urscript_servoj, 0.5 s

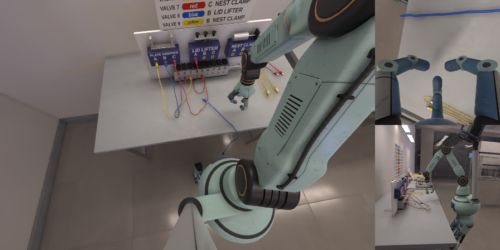R joints 15 21 121 -10 42 -4, 333 -133 76, -20 -10 -97, 98 -6 -20, 29, tips 0 -24 131, 19 11 131, -19 11 131. Torso joints 285. Base. Head -9 68. Camera 28 201 661, 37 -6 -93, -16 -99 0
servoj([0.2654, 0.3617, 2.1075, -0.1746, 0.7292, -0.0775])
rq_move(202)
set_thumb([0.000, -0.024, 0.131])
set_index([0.019, 0.011, 0.131])
set_middle([-0.019, 0.011, 0.131])
set_torso([0.285])
set_base([0.000, 0.000, 0.0000])
set_head([-0.1601, 1.1891])

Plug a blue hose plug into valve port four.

servoj([0.1392, 0.2637, 2.3581, -0.2163, 0.5688, -0.0001])
rq_move(199)
set_thumb([0.000, -0.024, 0.133])
set_index([0.020, 0.012, 0.132])
set_middle([-0.020, 0.012, 0.132])
